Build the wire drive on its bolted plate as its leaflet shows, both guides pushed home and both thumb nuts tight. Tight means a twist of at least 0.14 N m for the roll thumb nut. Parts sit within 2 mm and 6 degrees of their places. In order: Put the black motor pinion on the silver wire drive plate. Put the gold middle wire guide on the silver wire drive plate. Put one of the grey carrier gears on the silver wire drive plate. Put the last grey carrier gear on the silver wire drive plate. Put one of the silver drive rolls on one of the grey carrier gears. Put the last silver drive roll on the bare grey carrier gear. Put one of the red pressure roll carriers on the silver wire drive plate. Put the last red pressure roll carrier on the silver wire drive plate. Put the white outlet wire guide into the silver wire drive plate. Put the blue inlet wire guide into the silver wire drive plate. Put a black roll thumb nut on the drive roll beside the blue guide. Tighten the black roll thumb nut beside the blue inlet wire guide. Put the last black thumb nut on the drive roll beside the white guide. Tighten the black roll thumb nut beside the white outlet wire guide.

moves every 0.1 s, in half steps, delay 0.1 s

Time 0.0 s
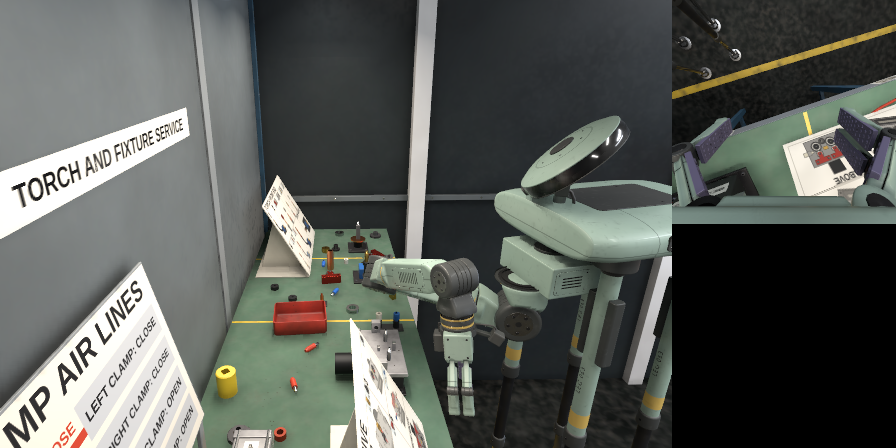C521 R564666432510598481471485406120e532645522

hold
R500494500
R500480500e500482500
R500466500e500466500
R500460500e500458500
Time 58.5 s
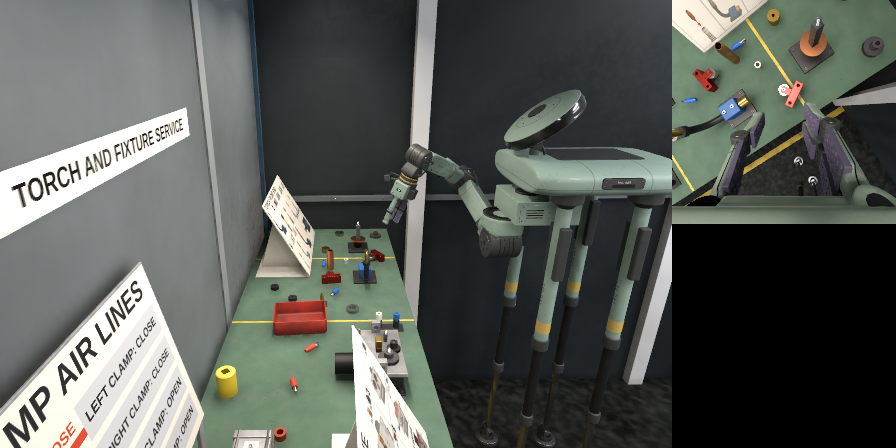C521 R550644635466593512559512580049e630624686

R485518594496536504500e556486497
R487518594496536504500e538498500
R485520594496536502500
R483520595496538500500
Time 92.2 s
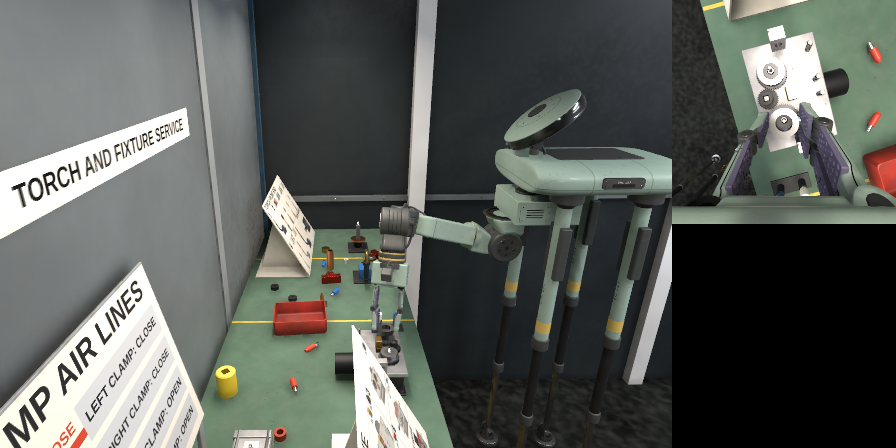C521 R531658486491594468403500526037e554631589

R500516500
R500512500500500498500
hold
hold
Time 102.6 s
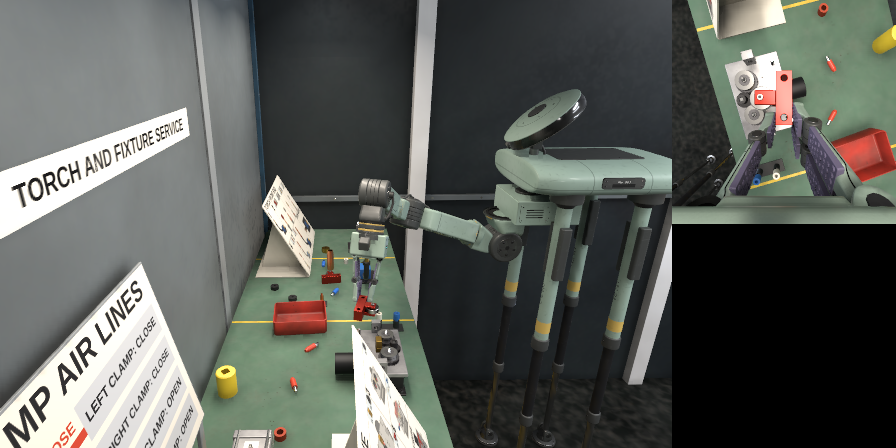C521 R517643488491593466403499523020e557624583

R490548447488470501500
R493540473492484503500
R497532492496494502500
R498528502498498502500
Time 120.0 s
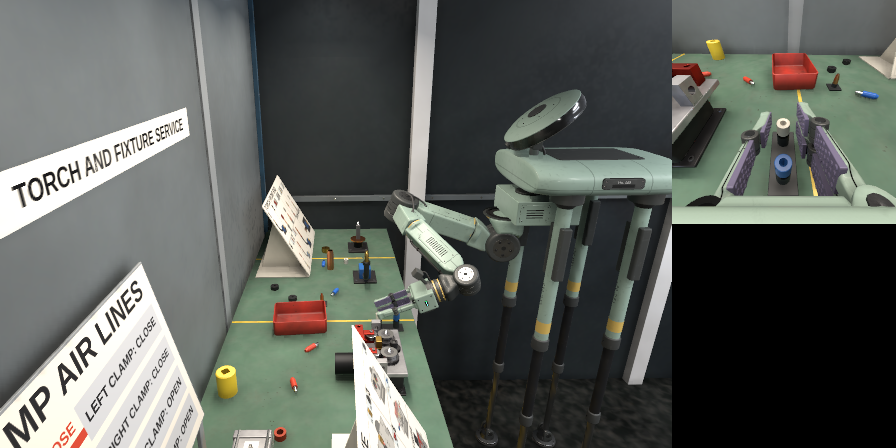C521 R534674525407538501501499600027e555624604

hold
hold
hold
hold
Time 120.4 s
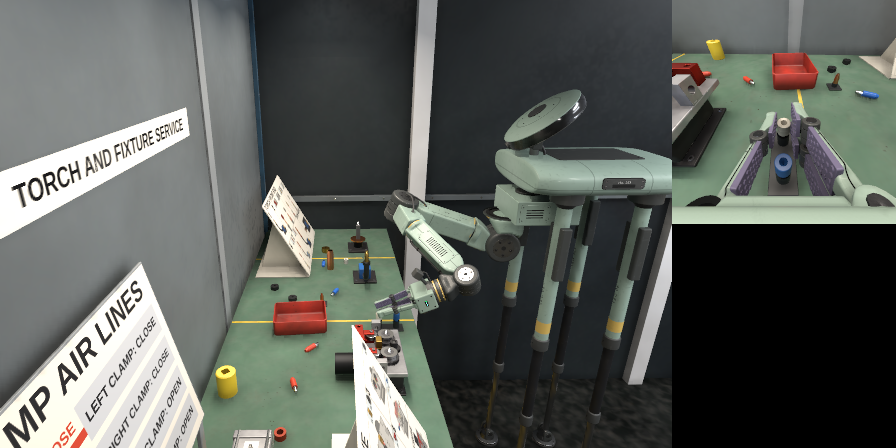C521 R534674525407538501501499600017e555624604

R500498500
R500482500
R500464500
R500458500
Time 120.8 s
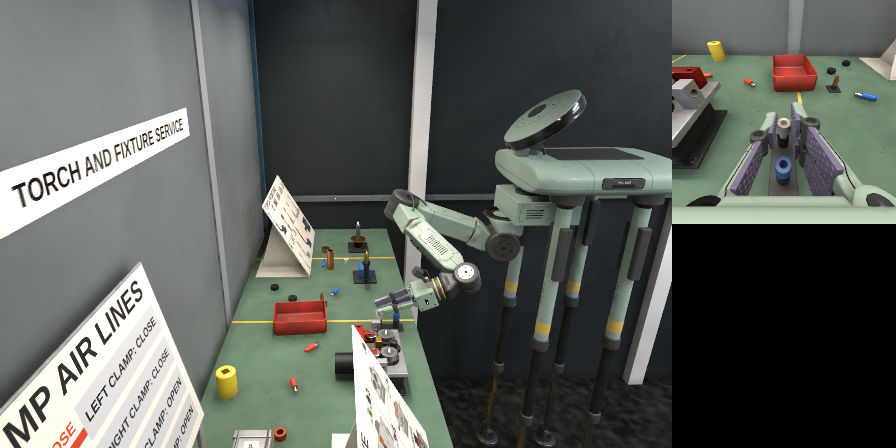C521 R534671525407538501500499600017e556624604

R498462500
R498478500
hold
hold
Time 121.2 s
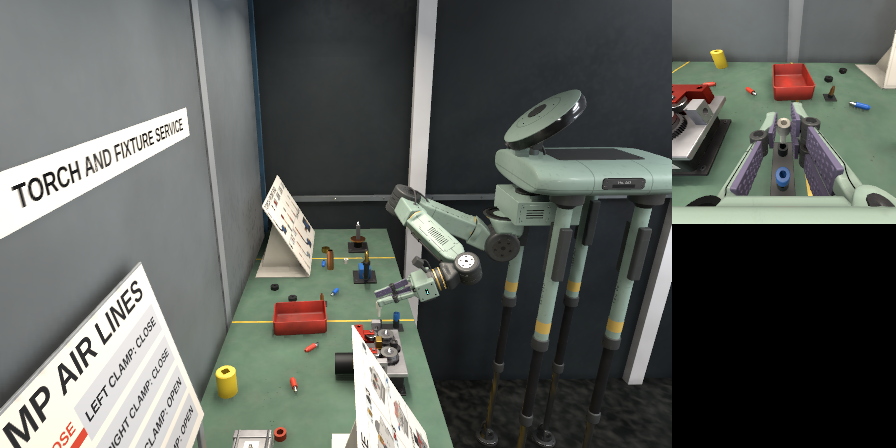C521 R533665526407538501501499600017e557620606

hold
R502482500487504489500
R506464499473508477500
R510452501464512468500
R516450502460514466500e498514532
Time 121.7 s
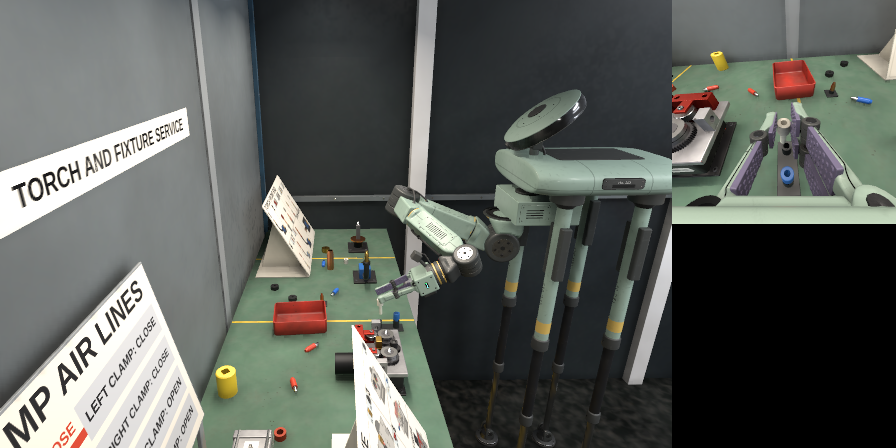C521 R534661525411545499504509600017e557622609

R527450503460518464500e507490527
R536454502461520462500e506490519
R544460501461522460500e508488515
R551472502465522462500e508486513
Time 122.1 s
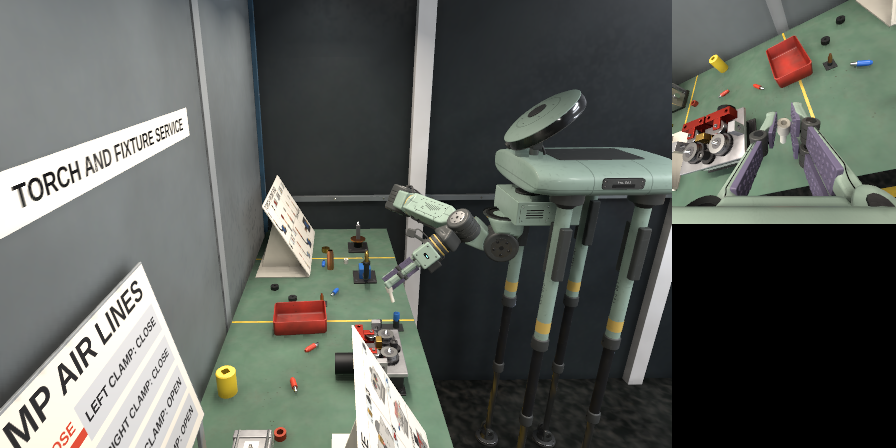C521 R540650526426566493522535591017e557622615

R557480501467526460500e503496506
R561490501469528459500e503498508
R560504495471528457500e505494509
R549514490473530457500
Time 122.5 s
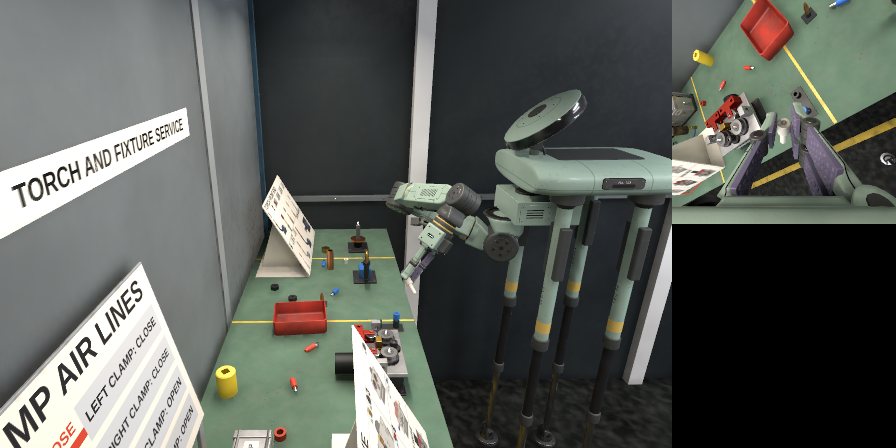C521 R552645526446583485550546573017e558620618

R516528486475530457500
R482540482477530454500e488540516
R458538485478532452500e493534523
R448530488480534454500e492536517
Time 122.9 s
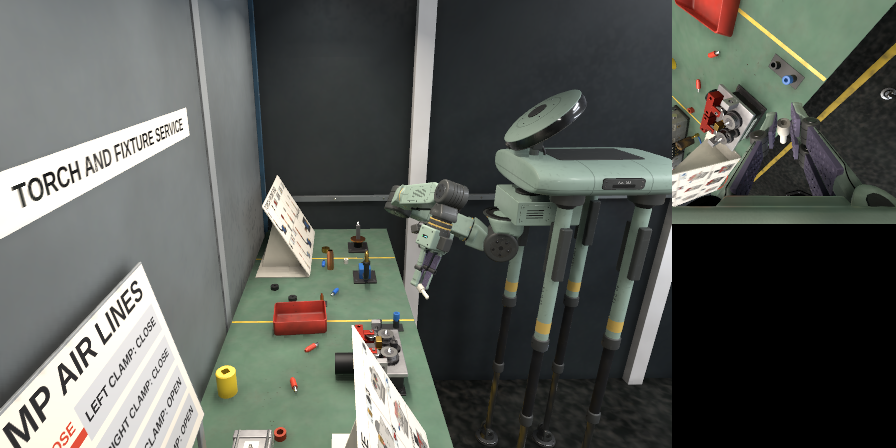C521 R556651523470593478578537550017e557625620

R446526488484534453500e487548506
R444524488486532453500
R445522490488534453500
R445522490493534455500
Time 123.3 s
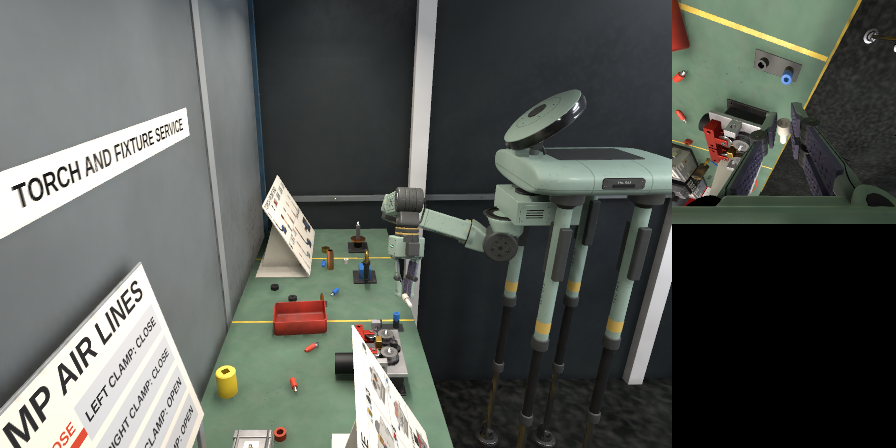C521 R545656520498595470596510525017e555634621

R444522488495530454500e494514485
R442520489497526458500e496506480
R442516489497516476500
R448520486499506494500
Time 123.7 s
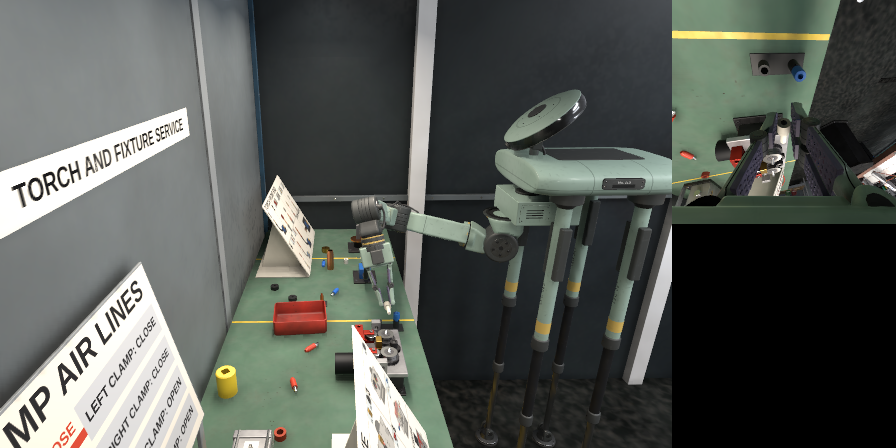C521 R532661518523590463597477503017e553639617

R465518480
R486514480
R496506486
hold
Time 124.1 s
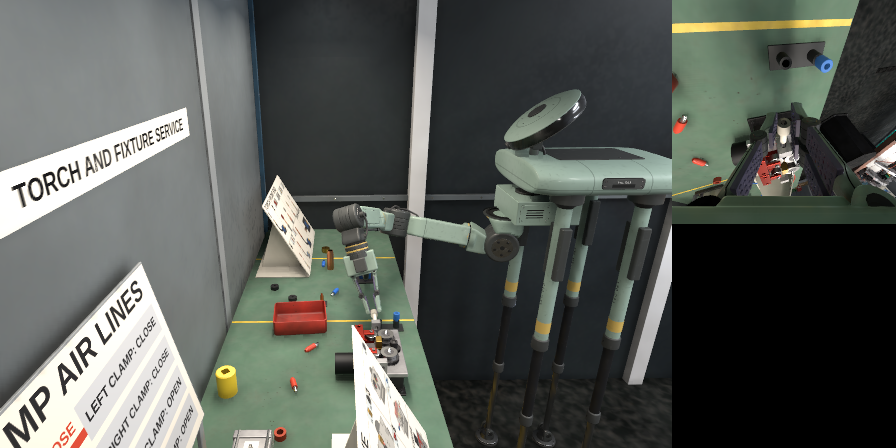C521 R525664515525589463596473500017e552640611

hold
hold
hold
R500500500504498500500
R500498498506494499500
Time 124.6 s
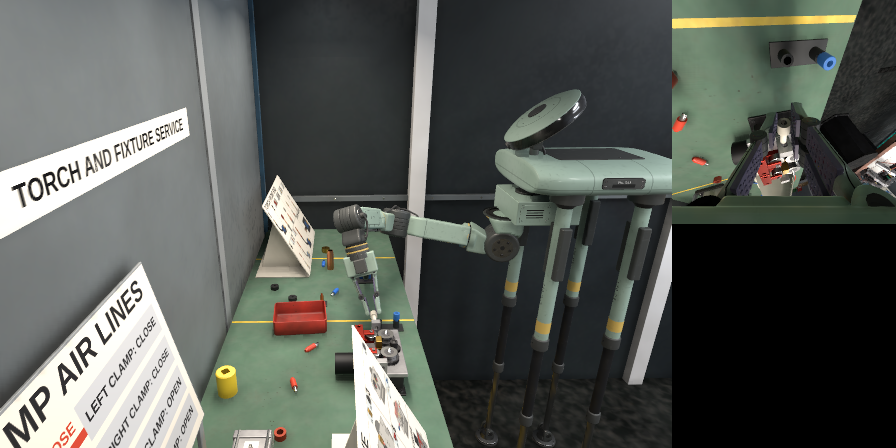C521 R525665514524589462597474500017e552640611

R500498496506494499500
R500500498506496501500
R500500498
hold
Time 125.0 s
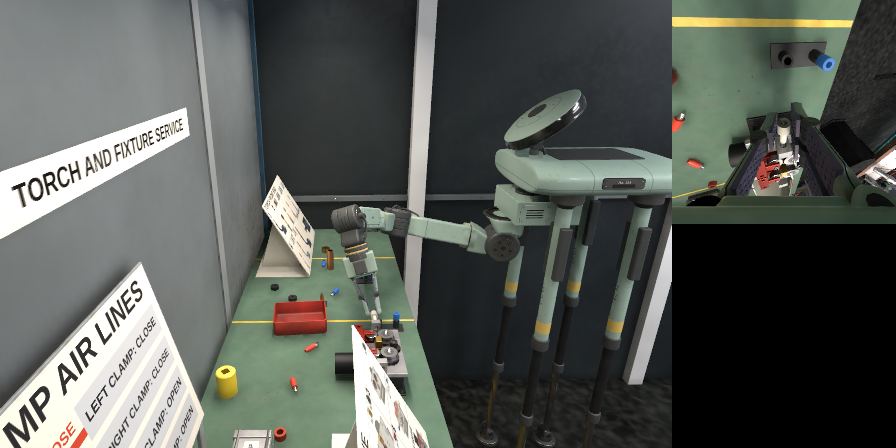C521 R525664514526591467596474502017e552638607

hold
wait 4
R500500498500498500500
R500500496500496500500
R501500494
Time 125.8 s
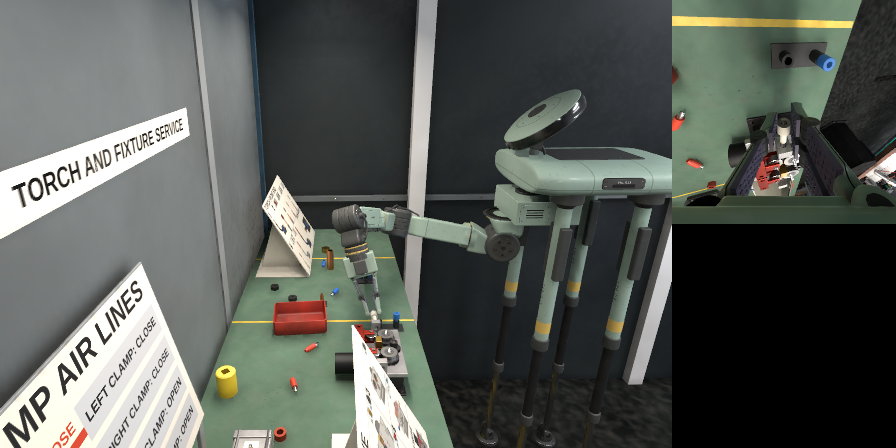C521 R524664513525591468597474503017e552638607

R501500492
R501500490
R499500488
hold
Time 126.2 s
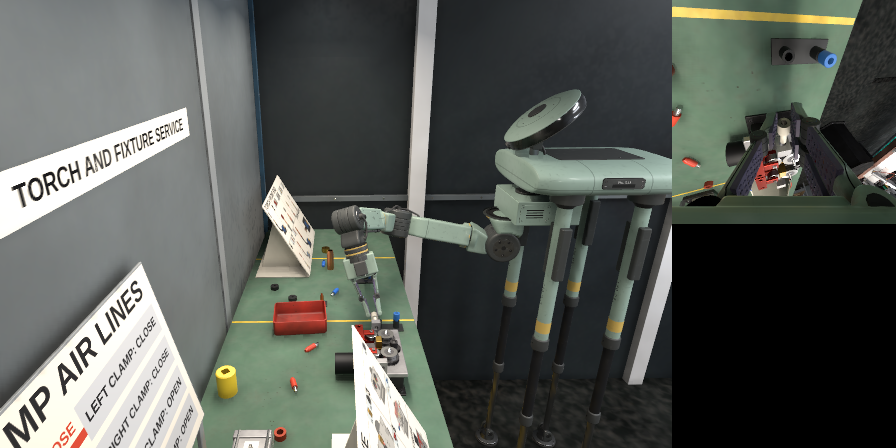C521 R525664512526591468596474504017e552638605

R499500492498500500500
hold
hold
R502500496
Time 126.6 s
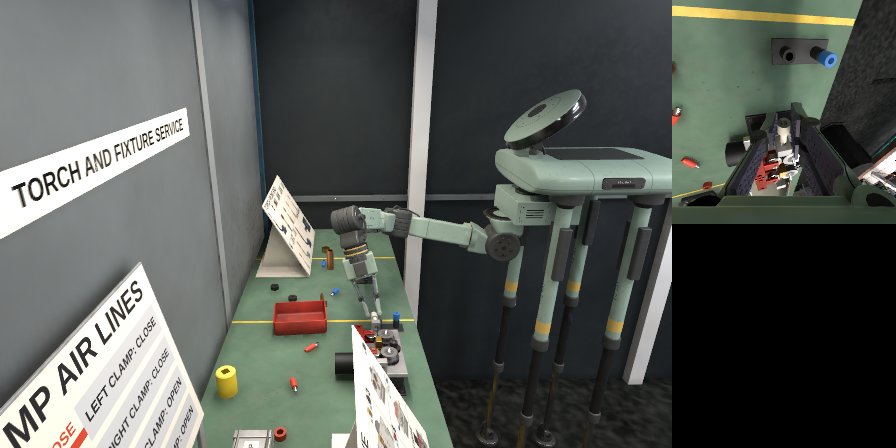C521 R524664512526591469596474505017e552638604

R500500500
hold
hold
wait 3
R500500502
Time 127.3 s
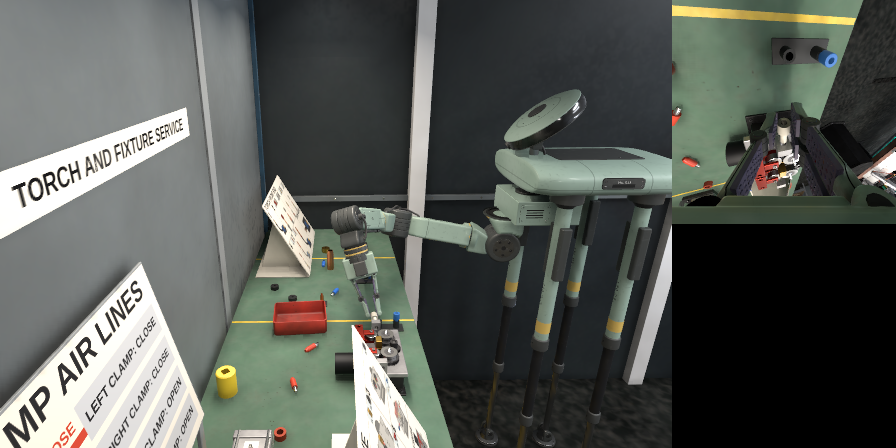C521 R524664512526591468596474505017e552638605

R500500504
R500500504
hold
hold
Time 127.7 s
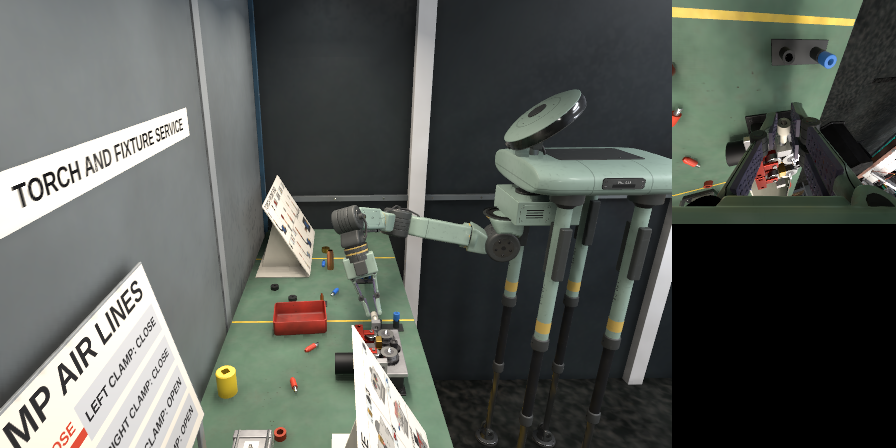C521 R525664512526591468596474505017e552638606

R500502500502502500500
R502502500502504500500
R502500496
R499500492
R501500488
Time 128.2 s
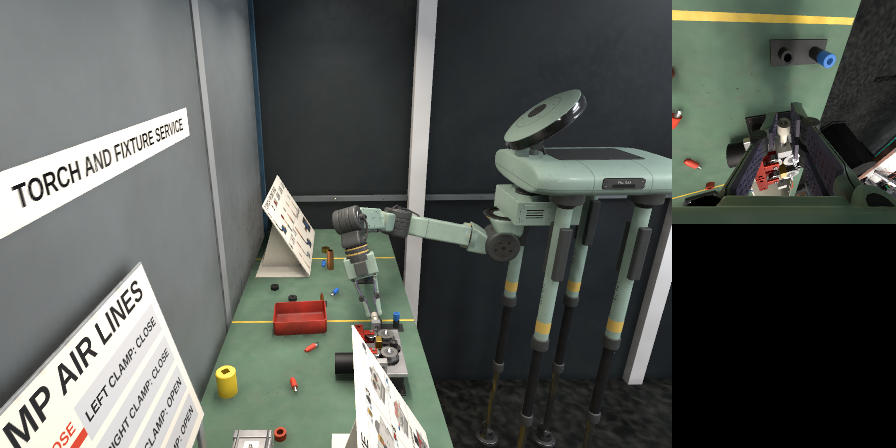C521 R525664512526591468596474503017e552638605

R500500486
hold
R501502488498502500500
hold
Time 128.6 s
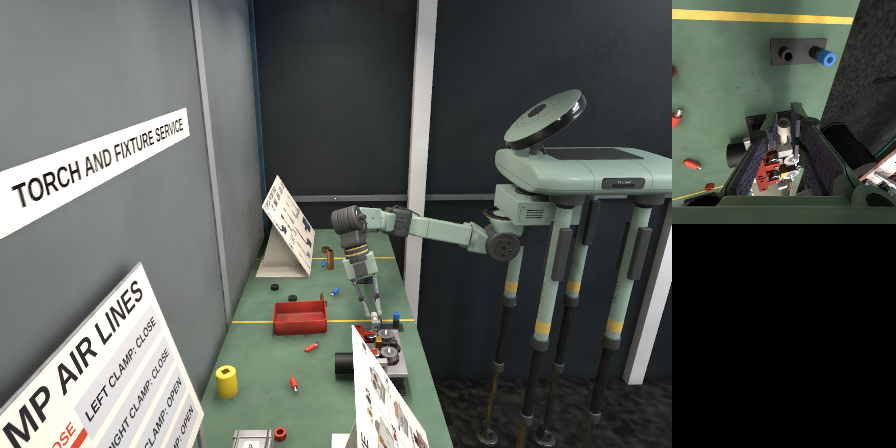C521 R525664512526592470596474503017e552637604

hold
R501502494
R502502500
R502502500
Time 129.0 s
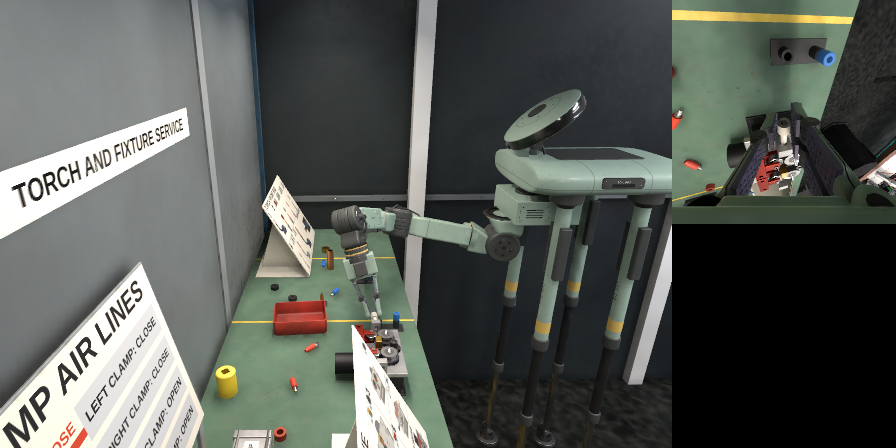C521 R525664512526592470596474502017e552637604

hold
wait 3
R500500502
R500500504
hold
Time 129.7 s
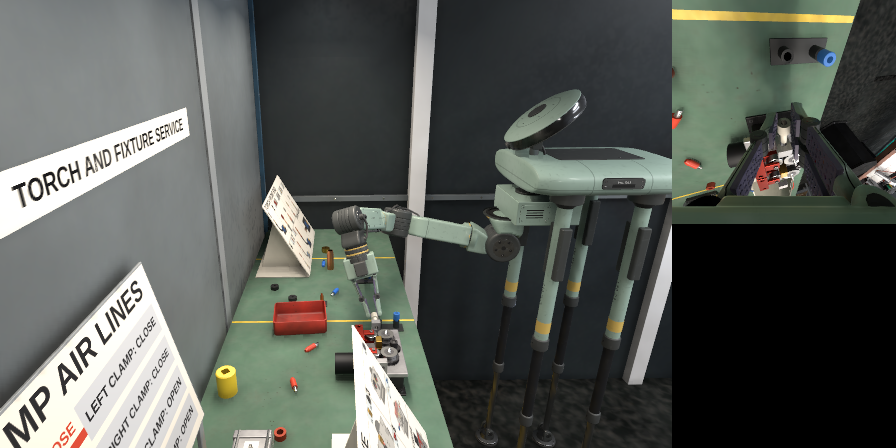C521 R525664512526591468596474502017e552638605

hold
hold
R500502500
R500504500500502500500
R502502496
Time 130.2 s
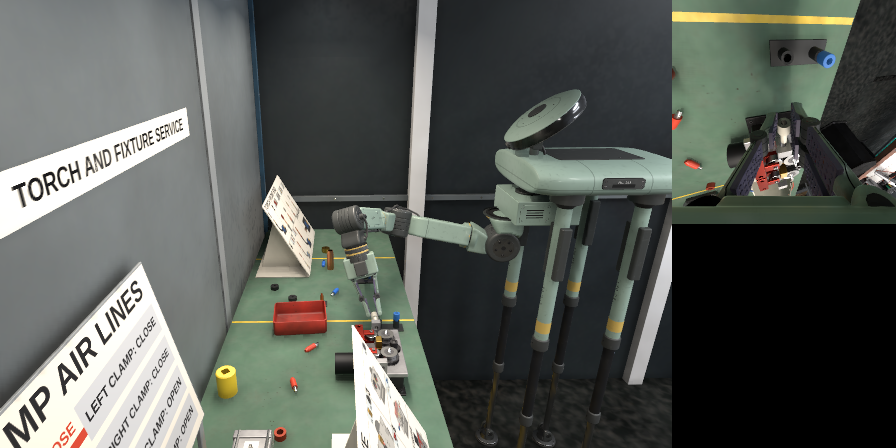C521 R525664512526591468596474502017e552638606

R501500492
R501500488
R500500486
hold
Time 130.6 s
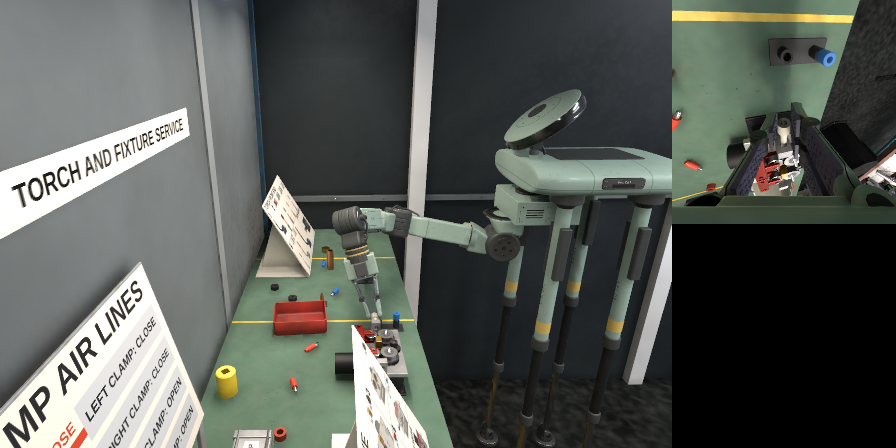C521 R525665512526592469596473501017e552638605

hold
R499502494
R500502500
R500502500
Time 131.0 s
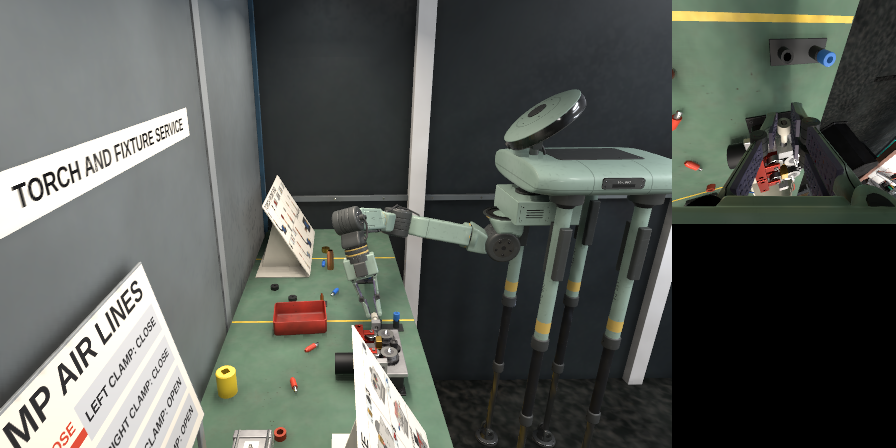C521 R525665512526592469596474502017e552637604

hold
R502500498
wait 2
R500500502
R500500504
hold
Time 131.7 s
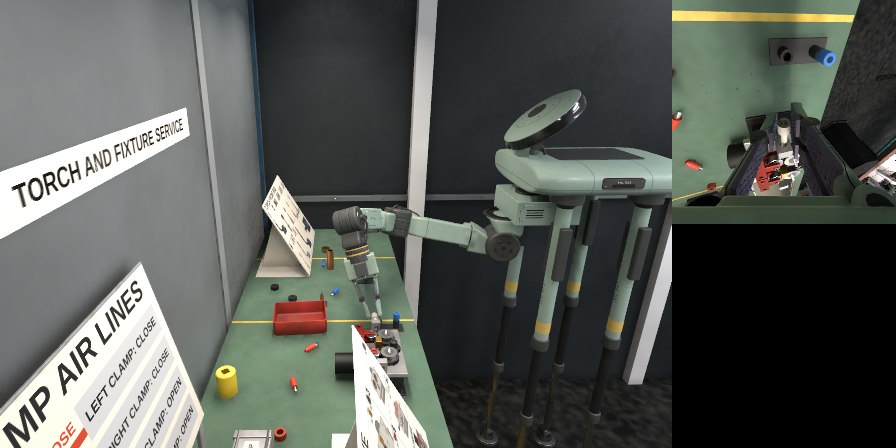C521 R525665512525591468596474501017e552638606

hold
hold
R498500500500502500500
R498498500
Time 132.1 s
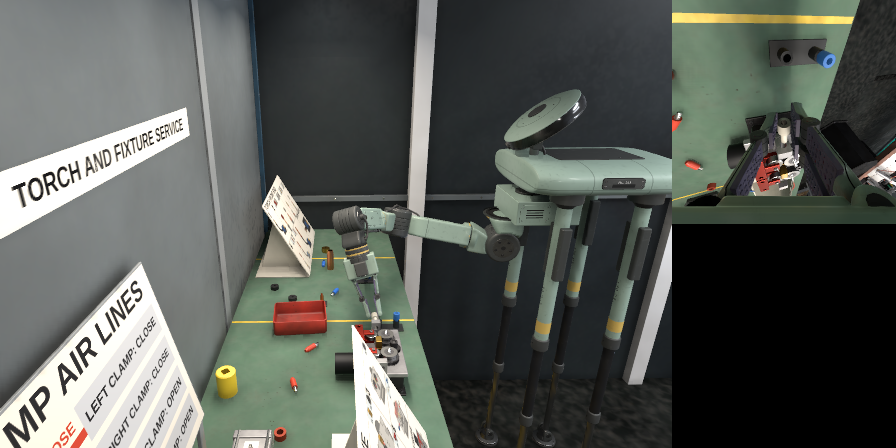C521 R525665512525591468596474501017e552638606

R500498496
R501498492
R501500488
R500500486
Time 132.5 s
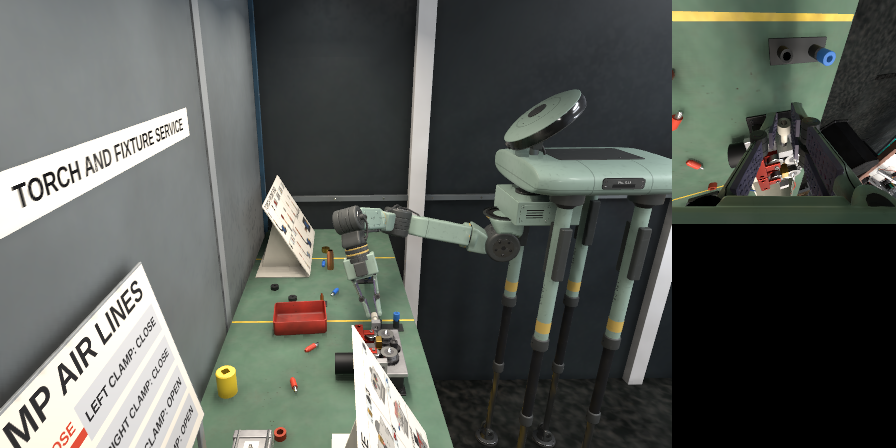C521 R525664512525591468596473501017e552638606

hold
R501502488498502500500
hold
R501502488
hold
R501502494
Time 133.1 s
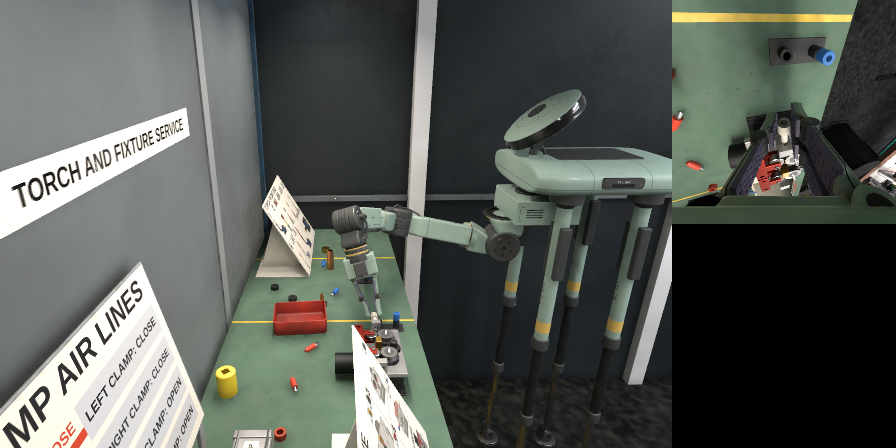C521 R525664512526592469596473500017e552637604

R502502500
R502502500
hold
hold
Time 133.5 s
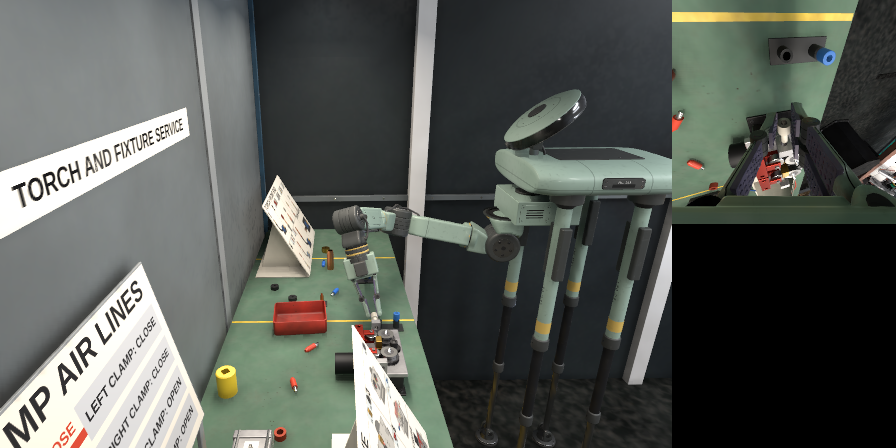C521 R525664512525591468596474500017e552637606

hold
hold
R500500502
R500500504
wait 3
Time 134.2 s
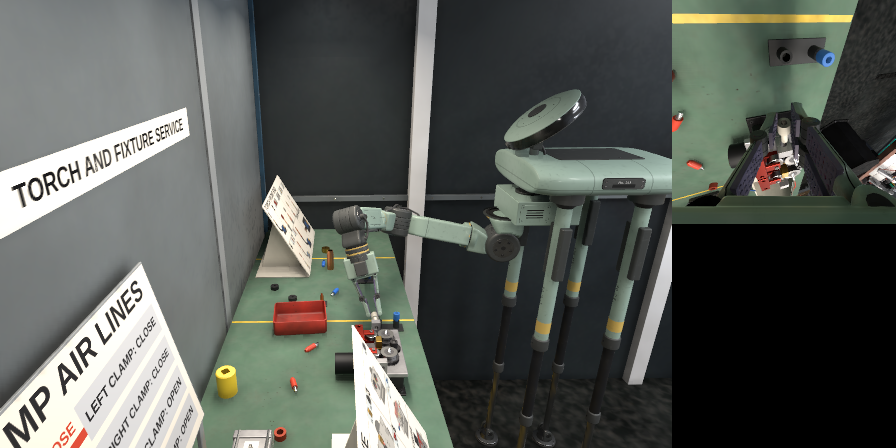C521 R525664512525591468596473500017e552637606

R500502500502502500500
R500502500504502500500
R500500496
R501500490
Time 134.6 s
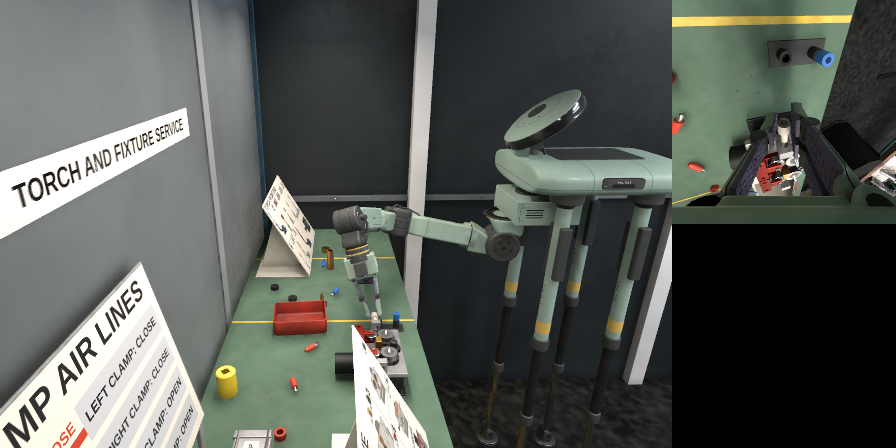C521 R525665512525592469596473499017e552637606

R501500488
R500500486
R500500486498502502500
hold
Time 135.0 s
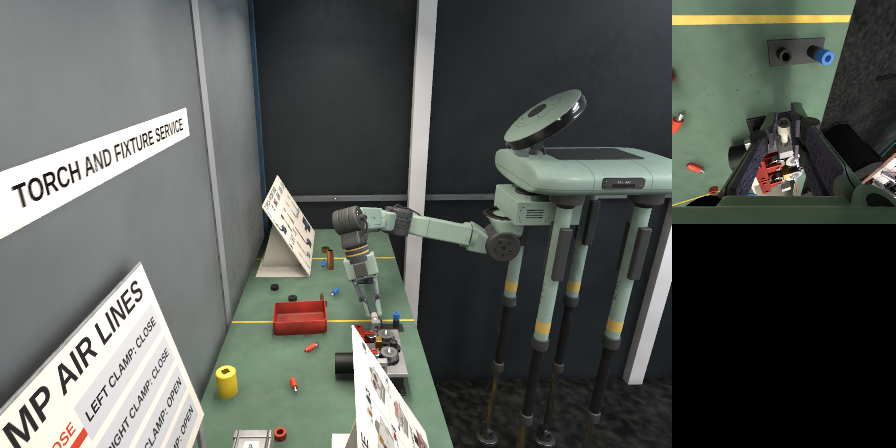C521 R525664512525592471596473499017e552636604

R501502488
hold
R501502488
R501502494
R500502500
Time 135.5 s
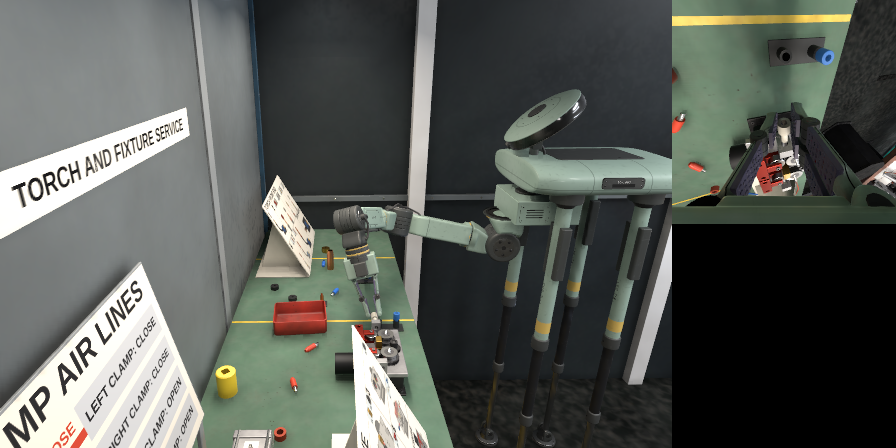C521 R525664512524592471597474498017e552636604

hold
hold
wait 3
R500502502
R500502504
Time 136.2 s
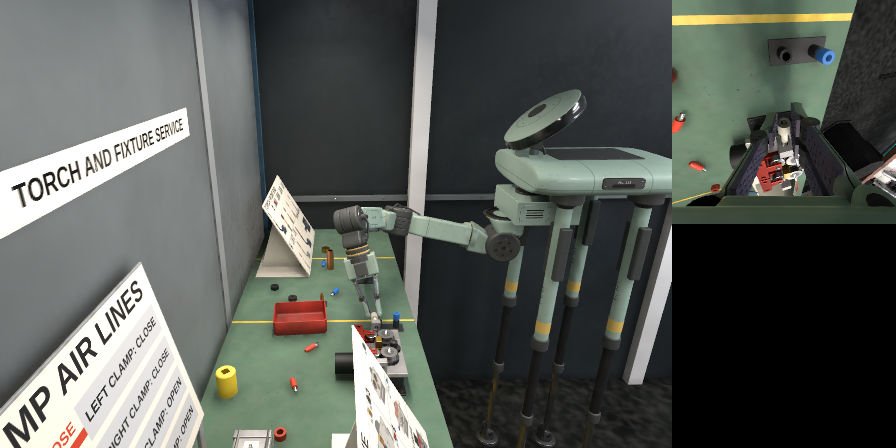C521 R525664512524592470597474498017e552636605

hold
hold
hold
R500498500498500500500
R500496500
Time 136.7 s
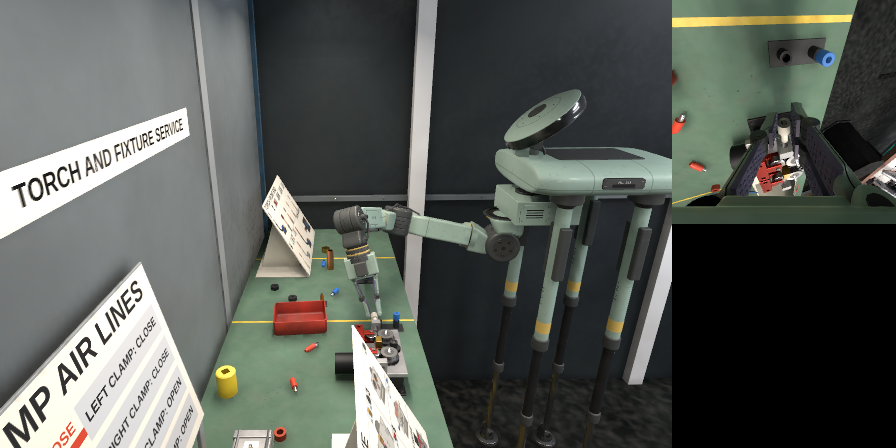C521 R525665512524592469597474498017e552637606

R500498496
R499500492
R499500488
R500500486
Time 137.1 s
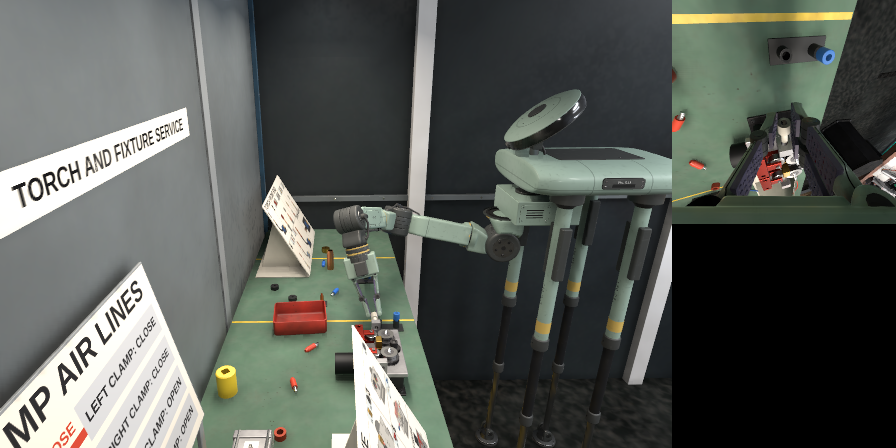C521 R525664512524592469597474498017e552637605

hold
hold
R500502496
R500502500e499512510
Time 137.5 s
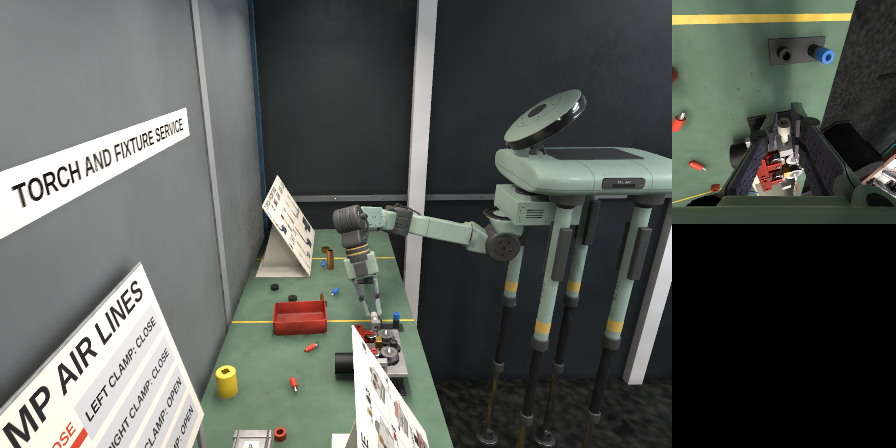C521 R525664511524592470597474498017e552636604

R500502500
R500500500498500498500
hold
hold
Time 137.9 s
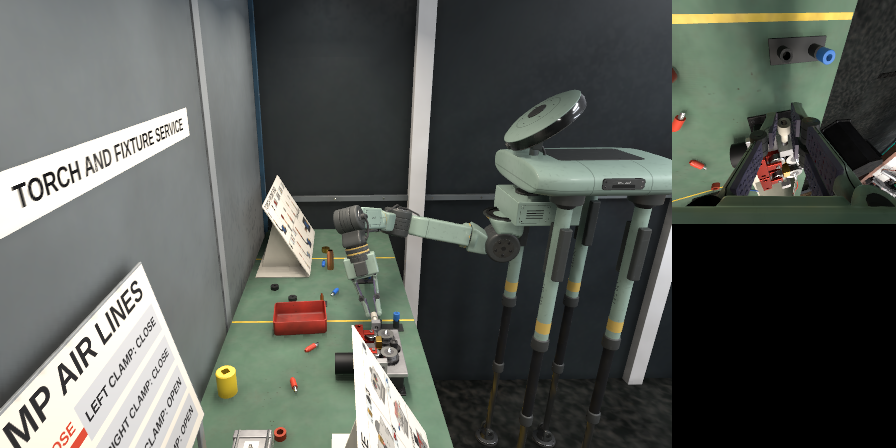C521 R525664512525592468596474499017e552638605

hold
R500500502
R500500504
hold
hold
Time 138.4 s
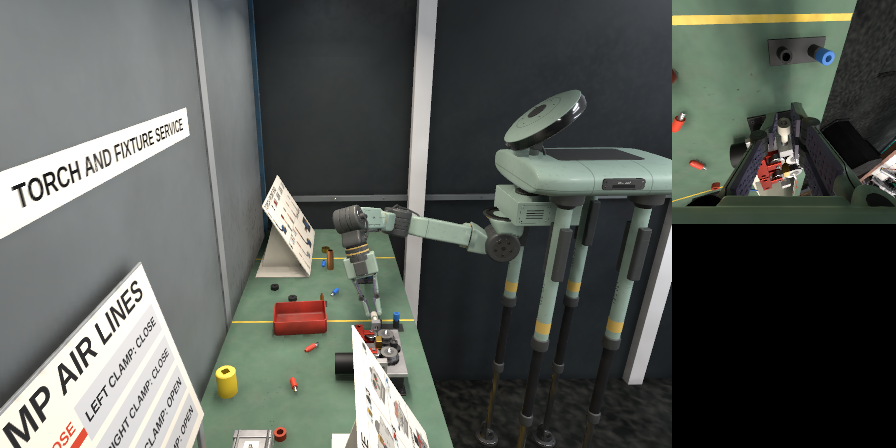C521 R525664512525591468596473499017e552638606

hold
R500502502494502501500
R500504502488506501500
R500504502486506500500
R502502502488504499500
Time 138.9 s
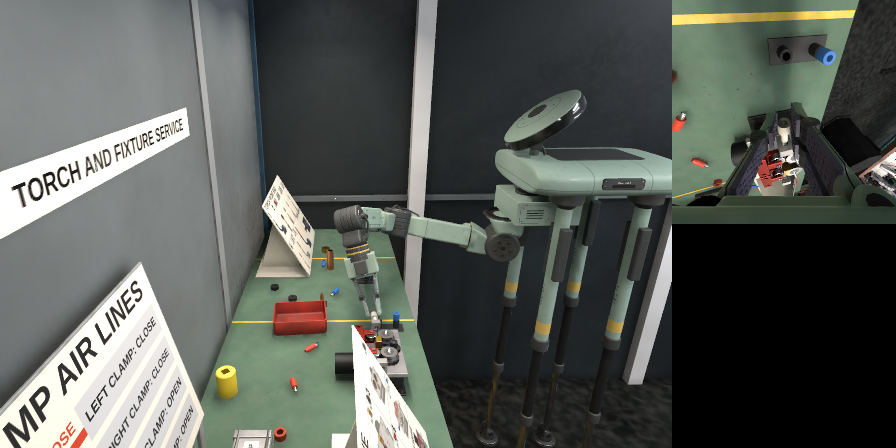C521 R525664512523590464597474498017e552639609

R502502502492502499500
R500500502
hold
hold
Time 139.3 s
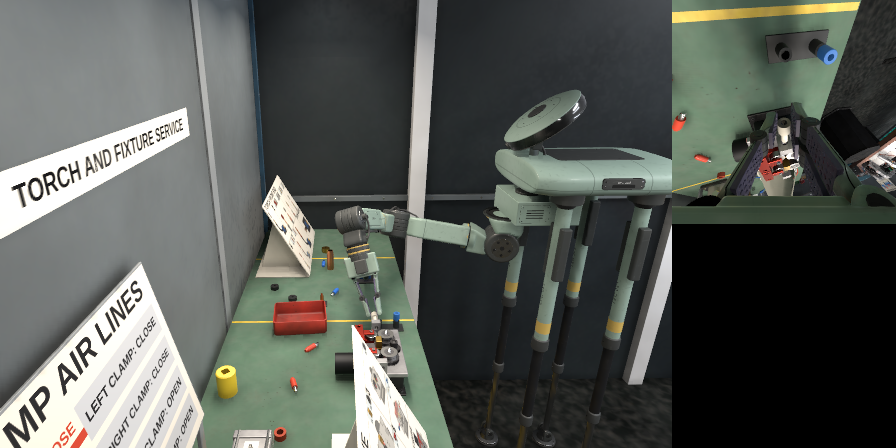C521 R525665513523588458596473498017e552642613

hold
R500500498
R500500496
R499500494500502500500
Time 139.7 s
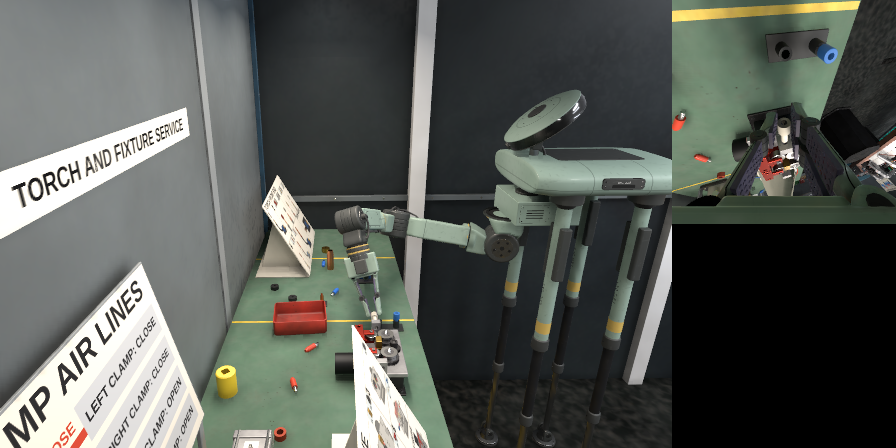C521 R525665512523588458596473498017e552642613

R499500492
R501500490
R501500488
R499502492
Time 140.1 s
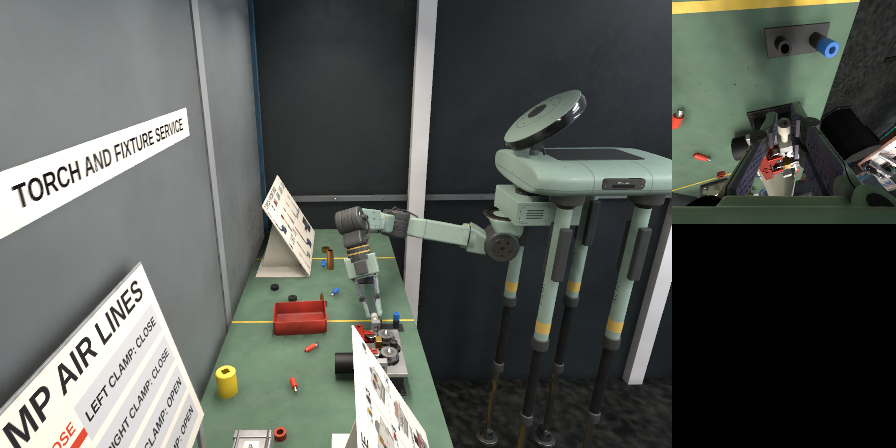C521 R525665511523588458596473497017e551642612

hold
hold
hold
R500500484
R498500470
